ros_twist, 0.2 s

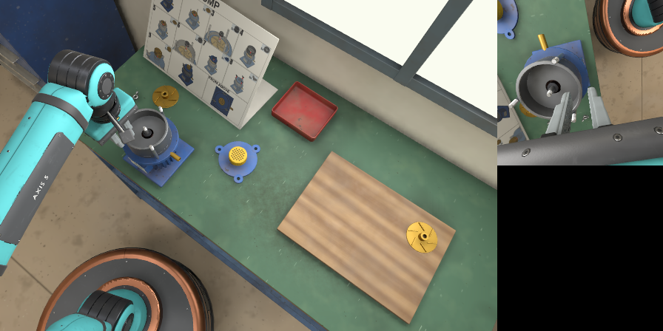R 489 -9 208, 0 0 -100, -94 35 0, 24. Camera 226 -367 922, 36 8 -93, 27 -96 2

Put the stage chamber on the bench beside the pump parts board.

twist: {linear: {x: -0.001, y: 0.002, z: -0.075}, angular: {x: 0.00, y: 0.00, z: 0.00}}
gripper: {position: 0.024}
